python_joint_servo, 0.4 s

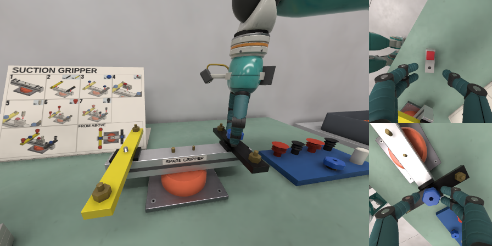R joints 81 77 -69 124 94 -84 110, 373 -239 115, 1 0 -100, 71 -71 0, 41, tips 0 -30 145, 12 28 147, -12 28 147. L joints 83 65 -69 121 -89 87 92, 381 179 103, 0 0 -100, 95 32 1, 48, tips 0 33 146, 12 -32 147, -12 -32 147. Torso joints 482. Base. Head -24 20. Camera 193 -38 228, 86 -38 -34, -41 -91 0
right.servo_j([1.422, 1.347, -1.203, 2.169, 1.636, -1.474, 1.926])
right.gripper.move(0.041)
right.move_thumb(0.000, -0.030, 0.145)
right.move_index(0.012, 0.028, 0.147)
right.move_middle(-0.012, 0.028, 0.147)
left.servo_j([1.447, 1.141, -1.211, 2.117, -1.561, 1.516, 1.609])
left.gripper.move(0.048)
left.move_thumb(0.000, 0.033, 0.146)
left.move_index(0.012, -0.032, 0.147)
left.move_middle(-0.012, -0.032, 0.147)
torso.move(0.482)
base.move(0.000, 0.000, 0.000)
head.move(-0.421, 0.350)

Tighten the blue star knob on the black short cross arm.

right.servo_j([1.390, 1.343, -1.167, 2.164, 1.634, -1.491, 1.045])
right.move_thumb(0.000, -0.030, 0.146)
right.move_middle(-0.012, 0.029, 0.147)
left.servo_j([1.445, 1.140, -1.212, 2.116, -1.561, 1.515, 1.608])
